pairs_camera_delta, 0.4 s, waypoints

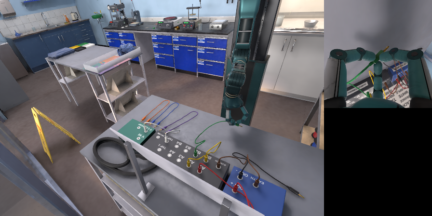R 377 84 837, 24 96 15, 14 12 -98, 11, tips 0 -15 136, 11 6 135, -13 7 136. Base. Camera 1503, -12 -79 -60

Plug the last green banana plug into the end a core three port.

position x=-13 y=-9 z=-1 rotation rx=-6.2 ry=+10.3 rz=+12.3 grip=-3 thumb thumb_x=+0 thumb_y=+1 thumb_z=-1 index index_x=+0 index_y=+0 index_z=+0 middle middle_x=+2 middle_y=-1 middle_z=-2 | base forward=+0 left=+0 turn_left=+0.0
